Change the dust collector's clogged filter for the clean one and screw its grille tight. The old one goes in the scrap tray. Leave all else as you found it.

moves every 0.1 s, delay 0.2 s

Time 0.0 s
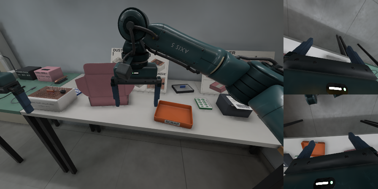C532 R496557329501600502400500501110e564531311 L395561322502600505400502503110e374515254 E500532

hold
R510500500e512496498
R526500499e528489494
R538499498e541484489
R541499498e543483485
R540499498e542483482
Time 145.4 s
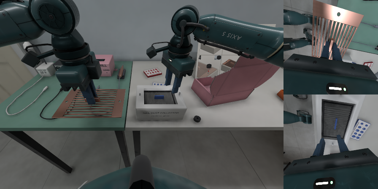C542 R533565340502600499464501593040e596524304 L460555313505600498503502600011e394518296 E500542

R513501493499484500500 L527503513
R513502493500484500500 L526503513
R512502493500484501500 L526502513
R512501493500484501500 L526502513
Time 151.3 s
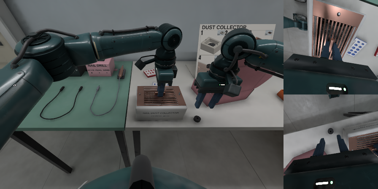C542 R559575326500600501400500502040e621533284 L517572339505600498503502600011e451524316 E500542

hold
hold
hold
hold
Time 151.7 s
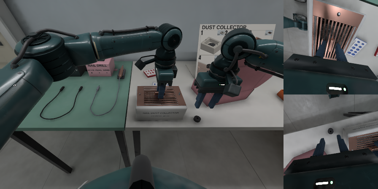C542 R559575326500600501400500502040e621533284 L517572339505600498503502600032e451524316 E500542

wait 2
R500505500 L500495499
R500510499500501500500 L500489499
R500512499 L500485499
R500512499 L500485499
R500512500500501500500 L501486500
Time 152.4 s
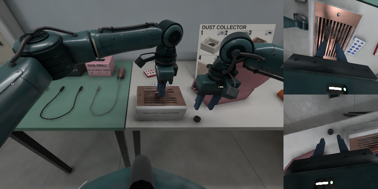C542 R559577326500600501400500503040e621534284 L517570339505600498503502600032e451523316 E500542

R500512499 L499487500500500500528
R500512500501501500500 L486490495
R500511500501501500500 L472493490
R499511500 L465495488e462495499
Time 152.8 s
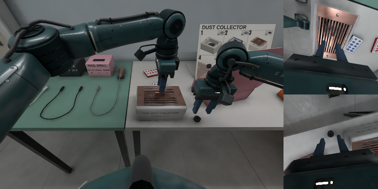C542 R559583326500600501400500504040e621536283 L516564338505600498503502600038e451520315 E500542

R500512500500501500500 L465495488e463496497
R500512500 L465495488e464497495
R500512500500501500500 L465495488e466498494
R500509499 L465494488e465498492
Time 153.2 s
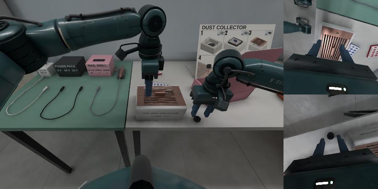C542 R559588326500600501400500506040e622538283 L502562334505600498503502600060e437519315 E500542

R500507499 L465495488e465499490
R500507500 L465496487
R500508500 L465496487
R500507500 L465495487
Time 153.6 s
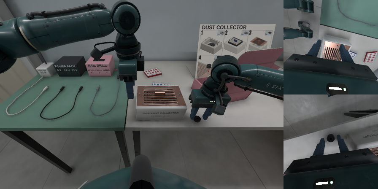C542 R559591326500600501400500506040e622540282 L486559329506600498503502600060e421518312 E500542

R500506500 L465495487
R500505500 L466496487
R500503500 L466496487
R500502500 L465496487e470500478
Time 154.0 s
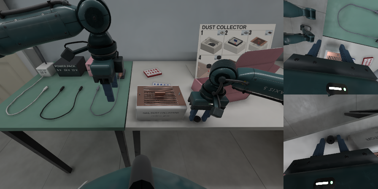C542 R559594326500600501400500506040e622541282 L472557323506600498503502600060e407519306 E500542

L467496487
R500501500 L480497492
L493499497
L500500500
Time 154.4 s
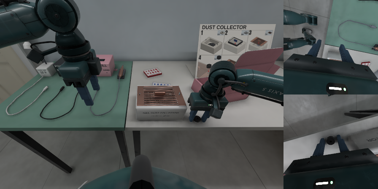C542 R559595326500600501400500506040e622541282 L458556318506600498503502600060e394519297 E500542

hold
R500500500500500500493
hold
hold
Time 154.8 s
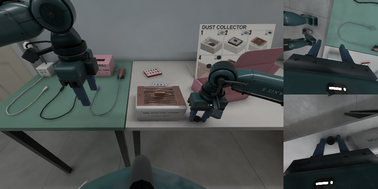C542 R559595326500600501400500506040e622541282 L457555318505600498503502600060e393520296 E500542

hold
R500500500500500500467
hold
hold
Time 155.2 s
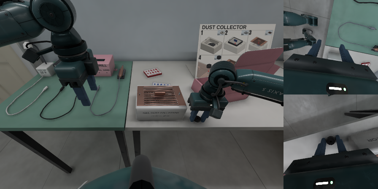C542 R559595326500600501400500506029e622541282 L457555318505600498503502600060e393520296 E500542

hold
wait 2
R500490501
R500480501
R500476500
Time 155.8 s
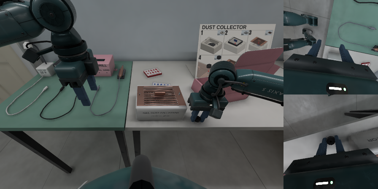C542 R559595326500600501400500506026e622541282 L457555318505600498503502600060e393520296 E500542

R500477500
R500476500
R499476501
R496476504500499500500
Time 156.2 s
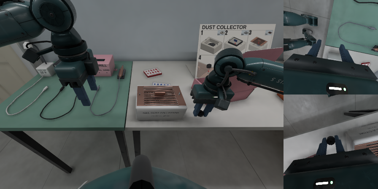C542 R559585326500600502400500506026e622538283 L457555318505600498503502600060e393520296 E500542

R494478508500498500500e491487510
R492477510500497500500e491488511
R491478509500497500500e489489512
R489485512e487493514
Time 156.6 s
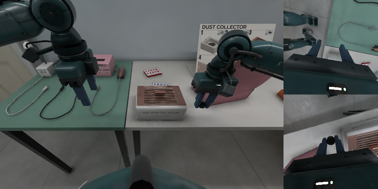C542 R557575328500600502400500504026e620534285 L457555318505600498503502600060e393520296 E500542

R487493515
R485496517
R484496516
R484495515
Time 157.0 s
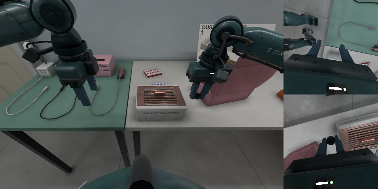C542 R552569334500600501400500502026e615531291 L457555318505600498503502600060e393520296 E500542

R485496515
R487499513
R489502511
R490505510
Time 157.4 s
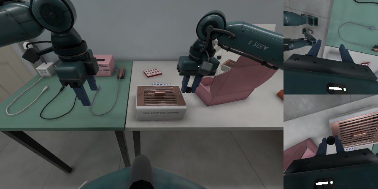C542 R545568340500600501400500502026e608530297 L457555318505600498503502600060e393520296 E500542

R490506509
R493506506
R497506502
hold
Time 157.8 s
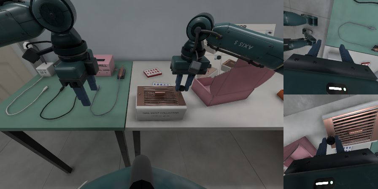C542 R541570344500600501400500502026e603530301 L457555318505600498503502600060e393520296 E500542

hold
hold
R500501500
R501502499500500499500
R501503499
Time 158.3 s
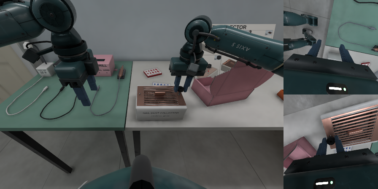C542 R541571345500600502400500502026e603531301 L457555318505600498503502600060e393520296 E500542

R500502499
R500502500
R500502500
R500502500
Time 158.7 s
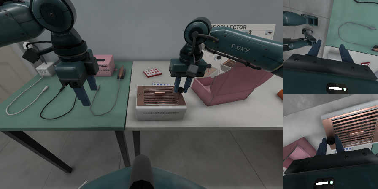C542 R541572344501600502400501502026e603531301 L457555318505600498503502600060e393520296 E500542

R500502500
R500502500
R500502499
R500503499
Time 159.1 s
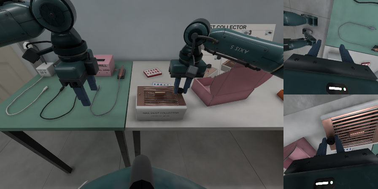C542 R541573344501600502400501502026e603531301 L457555318505600498503502600060e393520296 E500542

hold
R500502500
R500502500
R499503500
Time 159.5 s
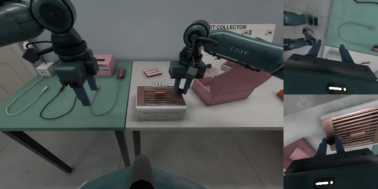C542 R541573344501600502400501502026e603532301 L457555318505600498503502600060e393520296 E500542

R499502500
R499501500
R500500500
hold
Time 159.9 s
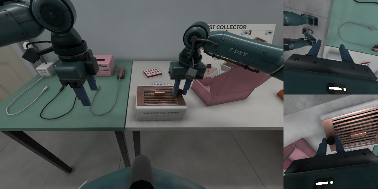C542 R541574344501600502400501502026e603532301 L457555318505600498503502600060e393520296 E500542

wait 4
R499500500500500500506
hold
hold
hold
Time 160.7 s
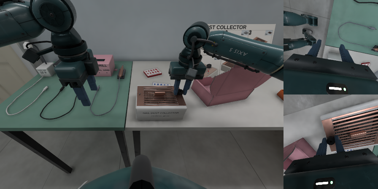C542 R541574344501600502400501502026e603532301 L457555318505600498503502600060e393520296 E500542

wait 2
R499500500500502501500
R499500500500508501500
R499500500500514500500
R499500500500516500500
R499500500500516500500
R499500500500516500500
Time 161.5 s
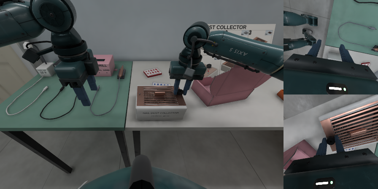C542 R541574344501600502401501513026e603532301 L457555318505600498503502600060e393520296 E500542

R499500500500516501500
R499500500500516500500
R499500500500516500500
R500500500501516500500
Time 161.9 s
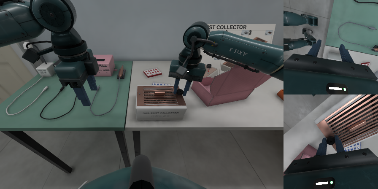C542 R542574344501600501406501535026e603532301 L457555318505600498503502600060e393520296 E500542

R500500500501516500500
R500500500500516501500
R499500500500516501500
R499500500500516500500
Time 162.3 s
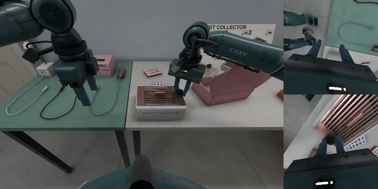C542 R542574344502600501417501556026e603532301 L457555318505600498503502600060e393520296 E500542

R499500500500515500500
R500500500500515500500
R500500500500516500500
R500500500500516500500
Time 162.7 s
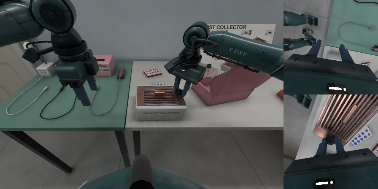C542 R543574344502600501432501574026e603532301 L457555318505600498503502600060e393520296 E500542

R499500500500513500500
R499500500500507500500
hold
hold
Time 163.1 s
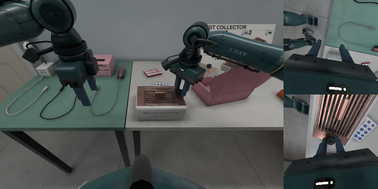C542 R543574343502600500450501587026e603532301 L457555318505600498503502600060e393520296 E500542

R500500500500506500500
R500500500500521500500
R500500500500533500500
R499500500500538500500
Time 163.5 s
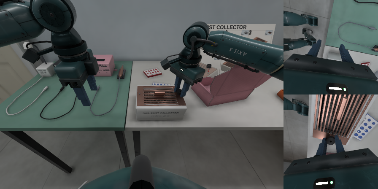C542 R543574343502600500455501589026e603532301 L457555318505600498503502600060e393520296 E500542

R499500500500539500500
R500500500501539500500
R500500500501539500500
R500500500500539500500
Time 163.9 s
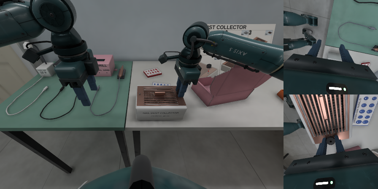C542 R543574342502600499505501600026e603532301 L457555318505600498503502600060e393520296 E500542

R500500500500539500500
R500500500500539500500
R500500500500539500500
R500500500500539500500
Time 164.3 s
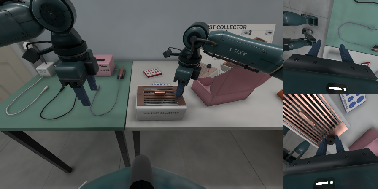C542 R543574341501600499559500581026e603532301 L457555318505600498503502600060e393520296 E500542

R499500500500539500500
R499500500500539500500
R499500500501539500500
R499500500501540500500
